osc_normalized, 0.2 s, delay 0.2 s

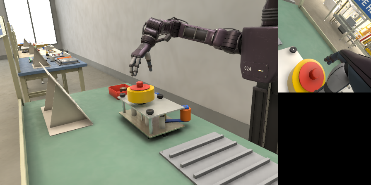R 544 -210 243, 1 -2 -100, 96 28 0, 81, tips 13 -9 104, 20 88 105, 6 88 105, -9 34 52, -18 33 47. Base. Camera 968 615 445, -42 -86 -30, -89 46 -7

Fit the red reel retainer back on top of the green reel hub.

[-0.271, -0.071, 0.087, 0.006, 0.002, 0.000, -1.00, 0.000, 0.000, 0.000, 0.000, 0.000, 0.000, 0.000, 0.000, 0.000, 0.001, 0.001, 0.007, 0.000, 0.000, 0.000, 0.000, 0.000, 0.000]
